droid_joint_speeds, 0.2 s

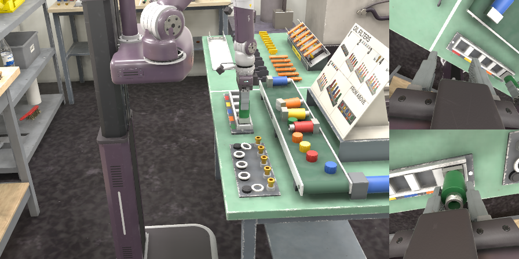R joints -35 45 29 101 -2 5 38, 333 -2 963, -1 -1 -100, -1 -100 1, 40. L joints 23 23 21 112 -1 24 1, 376 323 1112, 0 1 -100, 39 -92 -1, 56. Torso joints 909. Base. Camera 118 -1517 1683, 2 88 -47, 100 -4 -4

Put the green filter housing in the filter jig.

[0.00, 0.18, 0.04, -0.14, -0.02, -0.08, 0.03, 0.68, 0.00, 0.00, 0.00, 0.00, 0.00, 0.00, 0.00, 0.40, 0.000, 0.000, 0.000, 0.00]
